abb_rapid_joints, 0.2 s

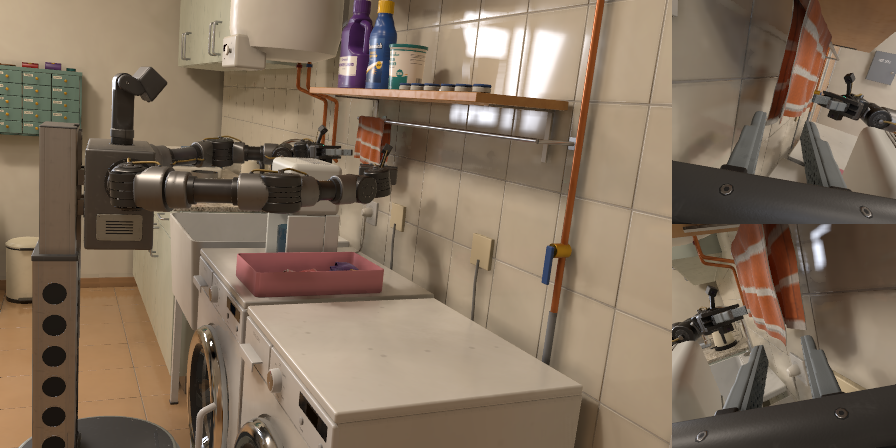R joints 94 27 -92 50 9 44 -80, 796 -123 1190, 38 92 11, 92 -38 0, 33. L joints 98 33 -97 56 12 40 -76, 785 158 1209, 43 -90 10, -90 -43 0, 34. Torso joints 636. Base. Camera 8 -1983 1375, 33 93 -18, 94 -32 8
T_ROB_R: MoveAbsJ [93.9,27.0,-92.1,49.7,9.5,44.1,-79.9], vmax, fine, tool0;
T_ROB_R: g_MoveTo 33.4;
T_ROB_L: MoveAbsJ [97.8,32.9,-97.2,56.4,12.5,40.0,-75.8], vmax, fine, tool0;
T_ROB_L: g_MoveTo 34.5;
Set_torso [635.7];
Set_base [0.0,0.0,0.0];

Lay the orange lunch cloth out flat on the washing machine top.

T_ROB_R: MoveAbsJ [93.7,25.5,-91.8,47.3,9.5,46.0,-79.8], vmax, fine, tool0;
T_ROB_L: MoveAbsJ [97.4,31.6,-96.8,54.3,12.6,41.8,-75.6], vmax, fine, tool0;
T_ROB_L: g_MoveTo 31.5;
